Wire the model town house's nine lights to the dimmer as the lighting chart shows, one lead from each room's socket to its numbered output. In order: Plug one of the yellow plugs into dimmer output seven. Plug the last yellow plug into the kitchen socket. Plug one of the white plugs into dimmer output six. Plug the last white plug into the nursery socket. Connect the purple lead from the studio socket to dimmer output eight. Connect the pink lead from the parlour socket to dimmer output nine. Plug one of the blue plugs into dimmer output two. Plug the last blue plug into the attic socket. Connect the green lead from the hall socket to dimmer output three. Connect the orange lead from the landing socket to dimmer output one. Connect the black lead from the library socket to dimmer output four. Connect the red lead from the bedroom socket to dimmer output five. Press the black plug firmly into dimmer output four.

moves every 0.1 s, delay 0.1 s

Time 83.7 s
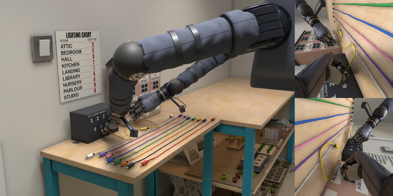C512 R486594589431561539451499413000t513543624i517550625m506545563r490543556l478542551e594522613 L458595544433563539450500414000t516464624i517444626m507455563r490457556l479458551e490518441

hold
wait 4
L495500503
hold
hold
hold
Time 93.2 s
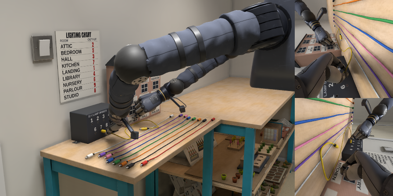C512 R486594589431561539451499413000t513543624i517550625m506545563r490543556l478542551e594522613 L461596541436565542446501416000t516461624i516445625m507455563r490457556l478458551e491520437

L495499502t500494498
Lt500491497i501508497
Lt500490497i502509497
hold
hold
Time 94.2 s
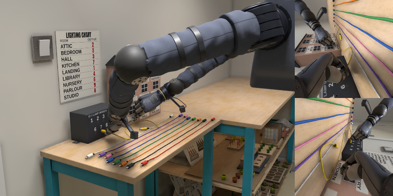C512 R486594589431561539451499413000t513543624i517550625m506545563r490543556l478542551e594522613 L461596541436565542446501416000t517461624i516445625m507455563r490457556l478458551e491520437

Lt499496499i501504499r500501501l500500501
Lm500501502r500501502l501501501
Lt499494498i501505499
Lt499496499i500503499
Lt498497499i499502499m500500501r500500501l500500501
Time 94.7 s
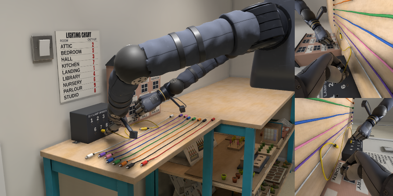C512 R486594589431561539451499413000t513543624i517550625m506545563r490543556l478542551e594522613 L460596542436565542446501416000t517460624i517446625m507456564r490458557l479459552e491520437

Lt498498499i499501499m500500502r500501502l500500502
Lt498499499i499500500m500500503r500501503l500501502
Li500501500m500500504r500501503l500501502
Lt499495498i501504499
L496499502t499491497i501508497m500500499r500499499l500500499
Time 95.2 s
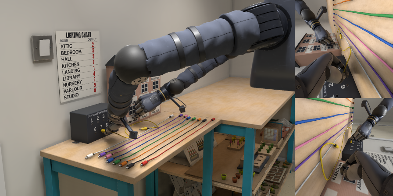C512 R486594589431561539451499413000t513543624i517550625m506545563r490543556l478542551e594522613 L460596542436565542446501416000t517461624i516445625m507456568r490459561l478460554e491520437

L495500503m500500497r500500497l501499498
Lt499490497r500500497
L495499502t499489496i502508497m500500497r500499497l500499498
Lm500500497
Lt499491497i501507497l500499498
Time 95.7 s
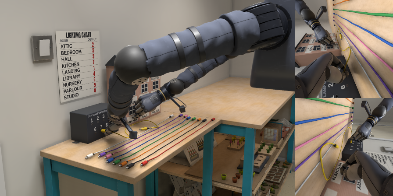C512 R486594589431561539451499413000t513543624i517550625m506545563r490543556l478542551e594522613 L460597542436565542446501416000t518460624i517447624m507456566r490458558l479459553e491521438

Li500506498m500499498r499499499
hold
hold
Lt498494498i500504498r500500499
Lt498495499i500503499
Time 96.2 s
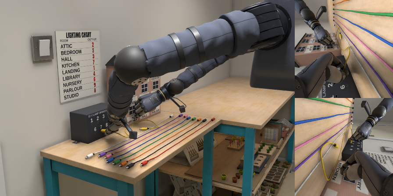C512 R486594589431561539451499413000t513543624i517550625m506545563r490543556l478542551e594522613 L460597542436565542446501416000t518458623i517449624m507455563r490457556l478458551e491521438

Lt498497499i500502499
Lm500500501r500500501l500500501
Lt498498499i500501500l500501501
Li500500501m500501502r500501502l500501502
Li500501500m500501502
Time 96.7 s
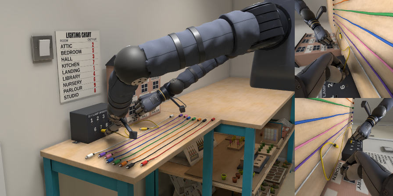C512 R486594589431561539451499413000t513543624i517550625m506545563r490543556l478542551e594522613 L460597542436565542446501416000t518458623i517448624m507455563r490457557l478458551e491521438

Lm500501502
Lt498499500i500499500m499500502r500500501l501500501
Lm499500502r500500502l501501502
L495498502t497500500i499498501m500500503r500501503l501501503
L494498503t497501500i499498501m500500503r500501503
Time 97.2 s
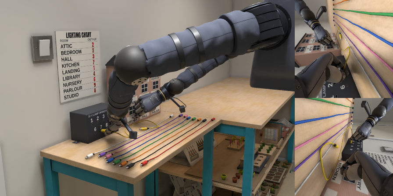C512 R486594589431561539451499413000t513543624i517550625m506545563r490543556l478542551e594522613 L460597542436565542446501416000t518459624i517448624m506456566r490458559l479459553e491521438

L493498503i499497501m500500503l500500502
Lt497502500m500500503r500500502l500500502
Lt497500500
Lt498499500r500500502
Lm500500501l500501501
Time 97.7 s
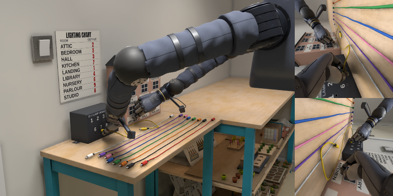C512 R486594589431561539450499413000t513543624i517550625m506545563r490543556l478542551e594522613 L458597543436565542446501416000t517462624i516443626m506456571r490459563l479460557e491521438

hold
Lm500500501
hold
hold
L499498501
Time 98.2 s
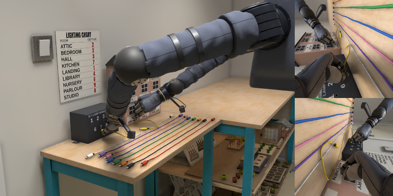C512 R486594589431561539451499413000t513543624i517550625m506545563r490543556l478542551e594522613 L458597543436565542446501416000t517462625i516443626m506456572r490459564l479461558e491521439

L498499502
L498499502
hold
Lr500501501l500500501
Lm500500501
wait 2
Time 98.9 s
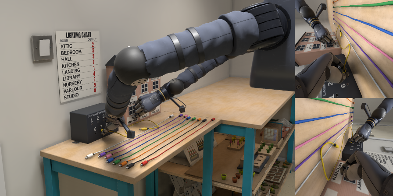C512 R486594589431561539451499413000t513543624i517550625m506545563r490543556l478542551e594522613 L458596543436565542446501416000t517463625i516443626m506456573r490460565l478461559e491521439

L500499500500500501500t499499500i500501500
Lt500499500i500501500m500500499
L501499499t500501500i500499500
L502499498t500503500i500498500
L504499497t500504499i500496499
L506500497t499505499i499496499m500500501
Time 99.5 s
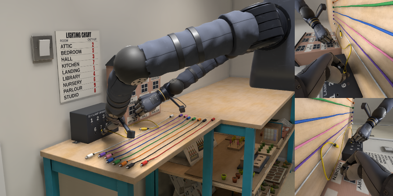C512 R486594589431561539451499413000t513543624i517550625m506545563r490543556l478542551e594522613 L458596543435564542446500416002t518465625i516440626m506456572r490460565l478461559e491521439

L507501496t498503499
L506501496t498502500i499499500m500500501r500500501
L504500497
L503500497
L503500497m500500501
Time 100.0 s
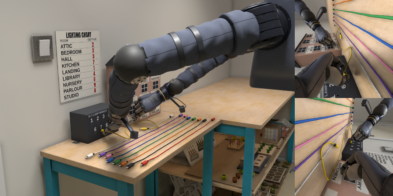C512 R486594589431561539451499413000t513543624i517550625m506545563r490543556l478542551e594522613 L461596541435564542446500416008t516469624i515437625m506456574r490460566l478461559e491520437

L503500498
hold
hold
hold
L501499501t499498500i500501500
L501498501t500493498i501506498m500500499r500500499
